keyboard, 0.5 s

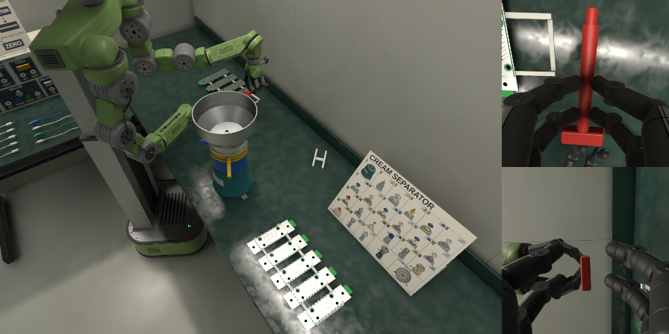R -81 986 1226, 95 0 33, -1 100 0, 40, tips 19 -28 147, 18 28 146, -18 28 146, -18 -28 147. L -3 975 1312, 2 100 2, 65 0 -76, 6, tips 19 12 146, 18 -10 146, -18 -12 146, -18 11 146. Base. Camera 1919, -2 77 64, 100 2 0

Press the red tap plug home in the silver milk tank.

L> d20 r1 s41 i1 e15 x6 index 0 -2 2 middle 0 0 -1
